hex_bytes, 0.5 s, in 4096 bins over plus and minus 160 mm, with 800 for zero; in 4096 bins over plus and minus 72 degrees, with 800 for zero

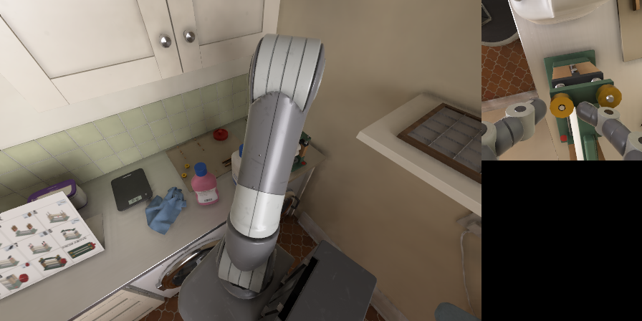R 163 631 617, -1 100 3, -31 -3 95, 32, tips 0 -29 176, 30 125 157, 0 27 178, -30 124 157. Base. Head -49 49. Camera 861, 0 76 65, 100 0 0

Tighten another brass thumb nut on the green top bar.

8058058417FD80867FC8C800800800800800800800800800800800800800800800800800
